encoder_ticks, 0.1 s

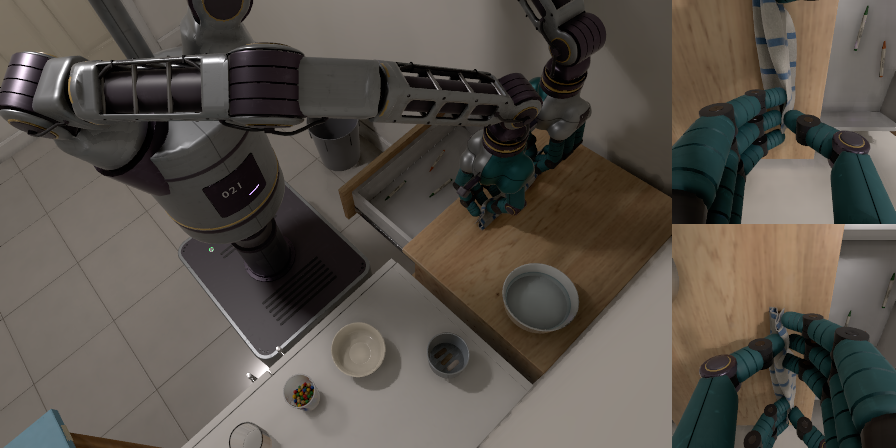R joints -33 87 22 56 -45 60 -113, 611 431 207, -1 1 -100, -100 0 1, 0, tips 0 -13 230, 37 8 233, 0 15 235, -37 7 233. L joints 70 57 53 90 106 -61 -171, 602 620 207, 0 0 -100, -100 0 0, 0, tips 0 14 229, 37 -8 233, 0 -14 234, -37 -10 233. Torso joints 180. Camera 924 -135 1220, -46 22 -86, 65 74 -15
1676,3039,2301,2680,1541,2732,760,0,0,-13,230,37,8,233,0,15,235,-37,7,233,2847,2700,2656,3067,3250,1350,103,0,0,14,229,37,-8,233,0,-14,234,-37,-10,233,180

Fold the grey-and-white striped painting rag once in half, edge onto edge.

1676,3036,2301,2686,1541,2730,762,0,0,-6,227,37,9,233,0,7,232,-37,7,232,2849,2698,2657,3069,3250,1351,103,0,0,9,227,37,-8,233,0,-8,232,-37,-10,233,180
